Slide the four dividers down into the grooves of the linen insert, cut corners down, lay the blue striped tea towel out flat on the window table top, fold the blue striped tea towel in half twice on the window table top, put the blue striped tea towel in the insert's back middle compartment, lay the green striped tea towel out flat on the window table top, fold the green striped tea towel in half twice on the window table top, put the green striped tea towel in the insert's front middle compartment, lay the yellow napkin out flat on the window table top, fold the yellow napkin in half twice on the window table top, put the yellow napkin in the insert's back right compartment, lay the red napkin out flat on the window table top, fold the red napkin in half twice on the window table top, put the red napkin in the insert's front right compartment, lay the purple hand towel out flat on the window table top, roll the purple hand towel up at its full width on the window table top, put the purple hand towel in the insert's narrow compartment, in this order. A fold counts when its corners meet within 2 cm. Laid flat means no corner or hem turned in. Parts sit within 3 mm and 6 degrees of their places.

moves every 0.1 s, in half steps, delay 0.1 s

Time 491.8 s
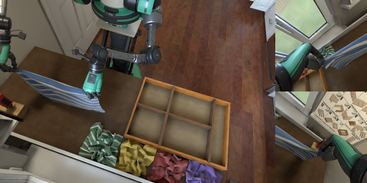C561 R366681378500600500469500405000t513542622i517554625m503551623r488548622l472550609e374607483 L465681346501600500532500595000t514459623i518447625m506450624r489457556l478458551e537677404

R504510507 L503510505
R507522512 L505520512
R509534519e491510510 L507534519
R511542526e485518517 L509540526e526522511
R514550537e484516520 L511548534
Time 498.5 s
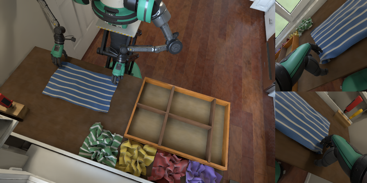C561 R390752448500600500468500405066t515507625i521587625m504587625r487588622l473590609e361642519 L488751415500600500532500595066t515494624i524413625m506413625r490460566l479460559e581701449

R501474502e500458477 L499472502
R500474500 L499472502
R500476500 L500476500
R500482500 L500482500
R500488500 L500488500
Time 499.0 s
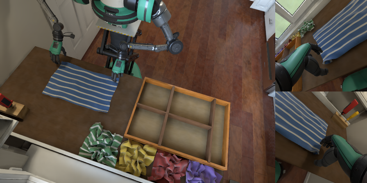C561 R390745448499600500468500405066t515507625i521587625m504587625r487588622l473590609e362631514 L488744415500600500532500595066t515494624i524413625m506413625r490460566l479460559e582699447

R500494500
hold
hold
hold
R499498487 L491500487
R500498471 L480500476
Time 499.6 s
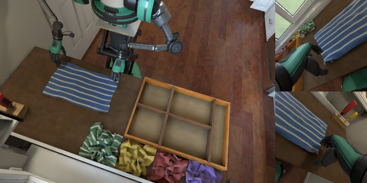C561 R390744448500600500468500405066t515507625i521587625m504587625r487588622l473590609e362630514 L488743416501600500532500595066t515494624i524413625m506413625r490460566l479460559e581699447

R502498451498500499500 L469498462
R505498437e491560510 L464498457
R506498441e498582529 L467498462
R497498460e512604562 L473498470
R492498469499502502500e535642589 L478500475
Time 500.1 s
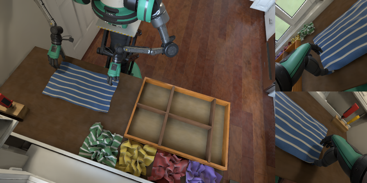C561 R390744437500600500468500405066t515507625i521587625m504587625r487588622l473590609e361642517 L481743407501600500532500595066t515494624i524413625m506413625r490460566l479460559e573704443

R500496469498500501500e548644574 L479496473
R507504469e539614532 L479502473
R506502448e527588487 L470500460
R505500424e526588460 L456500442
R505498410 L448498433
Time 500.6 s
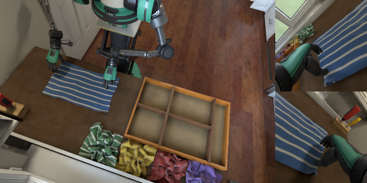C561 R390744427500600499468499405066t515507625i521587625m504588625r487588622l473590609e369672528 L475743399501600500532500595066t515494624i524413625m506413625r490460566l479460559e566706439

R507500409 L446500433
R507498410498498499500 L446498433
R506498414 L445500430498500501500e439492464
R501506415 L449508431
R498516418 L455518433
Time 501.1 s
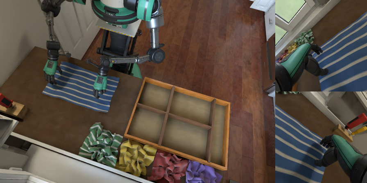C561 R392744404500600500469500405066t515507625i521587625m504588625r487588622l473590609e377692510 L461743381501600500532500595066t515494624i524413625m506413625r490460566l479460559e550706430

R497530439 L467532449
R494542463 L480542467
R494542486 L493542488
R496534499 L501534498
R499520504 L501520502
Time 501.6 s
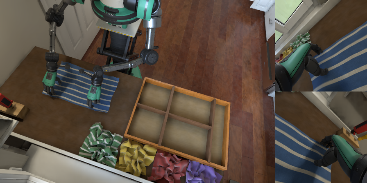C561 R391751390500600499469499405066t515507625i521587625m504588625r487588622l473590609e383698498 L453751370501600500532500595066t515494624i524413625m506413625r490460566l479460559e540705427

hold
hold
hold
R500500500
R500502500 L502502501
hold
